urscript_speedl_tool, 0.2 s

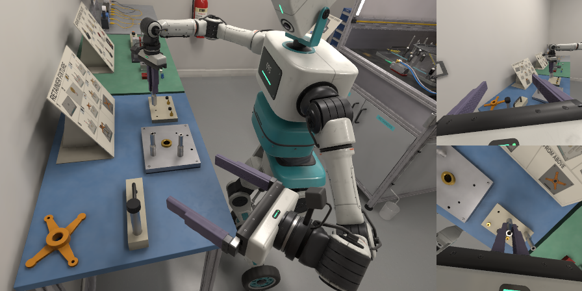R -218 581 1036, 0 100 0, -73 0 68, 15. L 7 365 329, -81 7 58, 58 -2 81, 128. Base. Camera 709, 7 64 76, 99 -11 0

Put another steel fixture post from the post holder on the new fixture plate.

speedl(in_tool([0.052, -0.070, -0.001, 0.00, 0.00, -0.72]), a=5) # right
rq_move(255) # right
speedl(in_tool([0.000, 0.000, 0.000, 0.00, 0.00, 0.00]), a=5) # left
rq_move(0) # left
set_base([0.000, 0.000, 0.00])
